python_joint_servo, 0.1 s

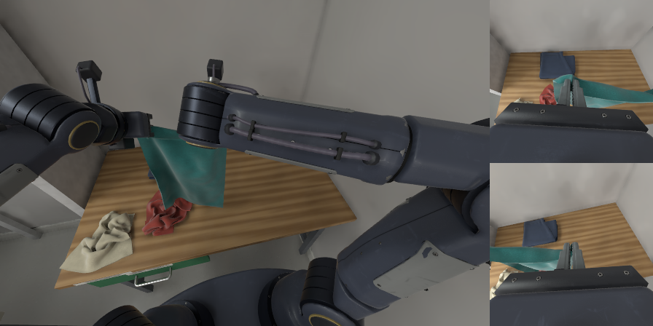R joints -47 9 9 99 -60 72 76, 431 -35 1320, 76 -11 -64, -14 -99 0, 4. L joints -37 -7 -6 105 -42 48 32, 460 151 1321, 76 -11 -64, -15 -99 0, 4. Torso joints 590. Base. Head -12 48. Camera 49 -16 1602, 65 -14 -74, -21 -98 0
right.servo_j([-0.828, 0.163, 0.157, 1.723, -1.055, 1.253, 1.319])
right.gripper.move(0.004)
left.servo_j([-0.644, -0.130, -0.098, 1.828, -0.734, 0.843, 0.561])
left.gripper.move(0.004)
torso.move(0.590)
base.move(0.000, 0.000, 0.000)
head.move(-0.210, 0.838)

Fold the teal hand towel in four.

right.servo_j([-0.804, 0.063, 0.141, 1.822, -1.045, 1.258, 1.332])
right.gripper.move(0.006)
left.servo_j([-0.668, -0.084, -0.048, 1.851, -0.758, 0.818, 0.632])
left.gripper.move(0.003)
head.move(-0.211, 0.840)
